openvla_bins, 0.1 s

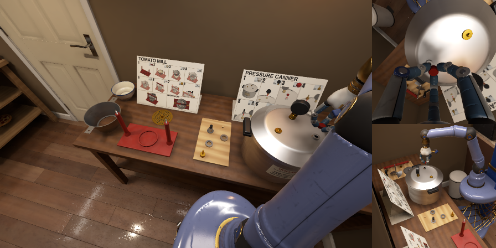R 475 3 537, -1 63 78, -12 -77 63, 17, tips 0 -17 146, 13 7 146, -15 8 146. Base. Camera 734, 0 -63 -78

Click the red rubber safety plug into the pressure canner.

133 131 132 128 127 127 3 128 128 128 128 128 128 128 128 128 128 128 128
